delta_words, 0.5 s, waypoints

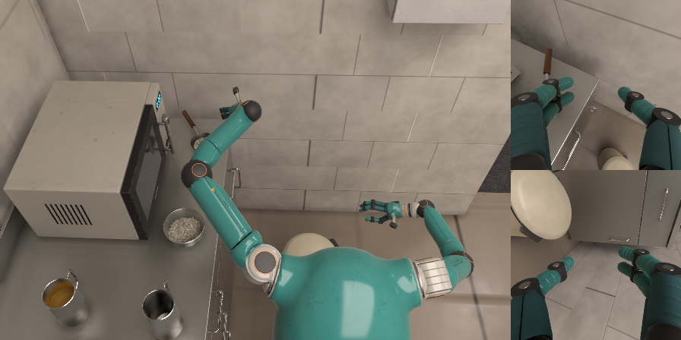R 412 1669 1092, -88 42 20, -41 -91 11, 59, tips 0 -39 145, 12 38 146, -12 38 146. L -109 1261 1298, -28 64 71, 93 0 37, 59, tips 0 39 146, 12 -37 147, -12 -37 147. Camera 2309, -2 78 62, 100 3 0

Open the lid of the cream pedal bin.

R down 127 away 2 tipaway 0 open 1t500500500i500500500m500500500 L left 1 down 1 tipaway 0 open 1t500500500i500500500m500500500
